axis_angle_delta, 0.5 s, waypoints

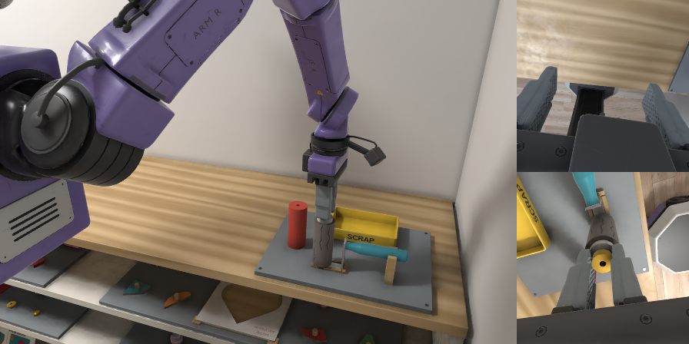R 459 -416 132, 0 0 -100, -100 3 0, 21. L 599 16 380, 0 0 -100, 0 -100 0, 94. Base. Camera -238 -583 537, 83 37 -42, 40 -92 -1

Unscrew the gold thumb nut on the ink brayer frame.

right position: -0.1 0.0 -0.1; rotation: 0.00 0.00 1.00 72.1; gripper: 0.0
left position: 0.0 0.0 0.0
base: 0.0 0.0 0.0
